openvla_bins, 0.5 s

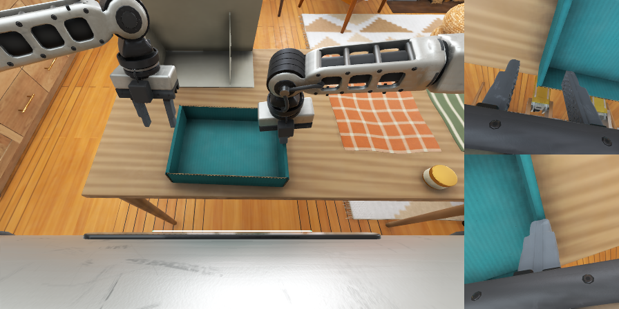R 132 -42 521, 20 45 87, 98 -5 -19, 0. L -168 -78 469, -1 67 74, 100 3 -2, 50. Base. Head 0 63. Camera 523, 0 -45 -89

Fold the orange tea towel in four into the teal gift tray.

137 114 100 132 124 129 32 128 128 128 128 128 128 115 128 128 128 128 128
